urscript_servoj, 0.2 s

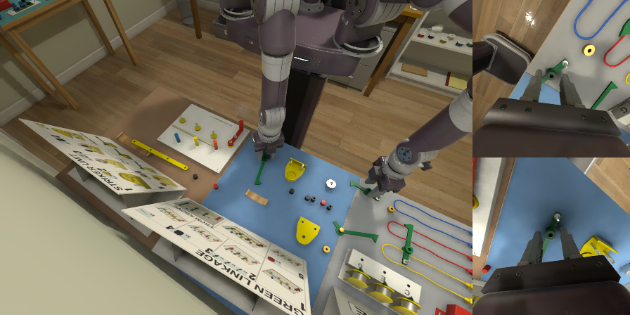R joints -45 60 28 85 0 7 2, 317 71 27, 0 0 -100, -68 74 0, 37. L joints 51 57 28 99 0 -4 -115, 256 430 35, 0 0 -100, 90 44 0, 37. Torso joints 844. Base. Camera 742 232 727, -44 -30 -85, -53 85 -3
servoj([-0.7894, 1.0489, 0.4926, 1.4814, 0.0085, 0.1207, 0.0379]) # right
rq_move(155) # right
servoj([0.8890, 0.9908, 0.4968, 1.7248, 0.0020, -0.0694, -2.0100]) # left
rq_move(155) # left
set_torso([0.844])
set_base([0.000, 0.000, 0.0000])

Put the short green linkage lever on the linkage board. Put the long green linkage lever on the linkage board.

servoj([-0.7898, 1.0650, 0.4936, 1.4700, 0.0082, 0.1145, 0.0382]) # right
servoj([0.8912, 1.0286, 0.4981, 1.6922, 0.0094, -0.0802, -2.0191]) # left
set_base([0.000, 0.000, 0.0001])
